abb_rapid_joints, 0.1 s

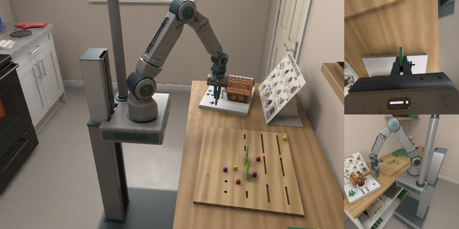R joints -35 29 0 118 -1 33 137, 422 252 117, 0 0 -100, -98 20 0, 6. Torso joints 602. Base. Camera 359 -1272 984, -10 83 -55, 99 11 -1
MoveAbsJ [-34.8,29.5,0.2,117.7,-0.6,32.8,137.2], vmax, fine, tool0;
g_MoveTo 6.5;
Set_torso [601.9];
Set_base [0.0,0.0,0.0];

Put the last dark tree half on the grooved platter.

MoveAbsJ [-40.6,30.8,0.0,115.2,0.4,34.2,143.0], vmax, fine, tool0;
g_MoveTo 3.8;
